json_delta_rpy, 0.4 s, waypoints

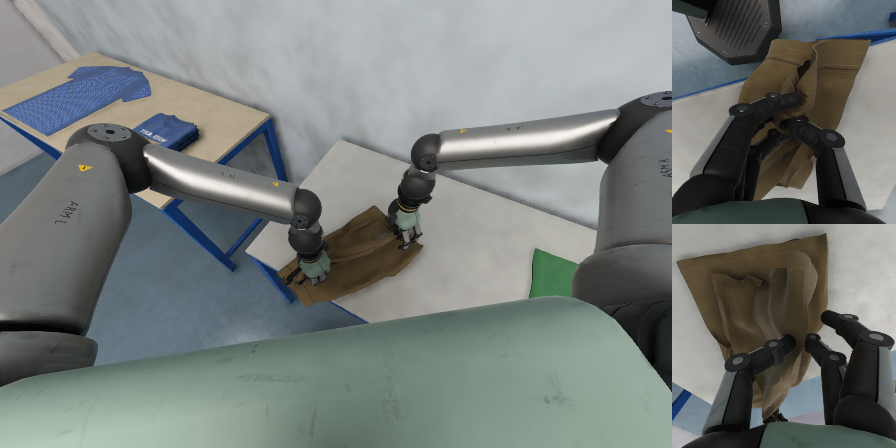R 452 -251 939, 1 0 -100, -89 -46 0, 0, tips 0 4 137, 23 49 147, 0 17 150, -23 49 147. L 362 18 908, 0 -1 -100, 83 56 -1, 0, tips 0 3 143, 23 8 140, 0 -13 149, -23 9 142. Base. Head -8 58. Camera 124 -12 1565, 52 -7 -85, -14 -99 0

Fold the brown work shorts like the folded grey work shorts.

{"right": {"position": {"x": 44.7, "y": 24.8, "z": 39.1}, "rotation": {"roll": -0.1, "pitch": 0.0, "yaw": 0.0}, "thumb": {"thumb_x": 0.0, "thumb_y": 14.1, "thumb_z": -9.8}, "index": {"index_x": 0.0, "index_y": 0.6, "index_z": 0.4}, "middle": {"middle_x": 0.0, "middle_y": -28.9, "middle_z": -12.8}, "ring": {"ring_x": 0.0, "ring_y": 0.4, "ring_z": 0.0}}, "left": {"position": {"x": 29.2, "y": 16.4, "z": 21.1}, "rotation": {"roll": 0.0, "pitch": 0.2, "yaw": 0.2}, "thumb": {"thumb_x": 0.0, "thumb_y": -23.1, "thumb_z": -15.9}, "index": {"index_x": 0.0, "index_y": 1.7, "index_z": -1.3}, "middle": {"middle_x": 0.0, "middle_y": 24.4, "middle_z": -10.3}, "ring": {"ring_x": 0.0, "ring_y": 6.2, "ring_z": -3.7}}}
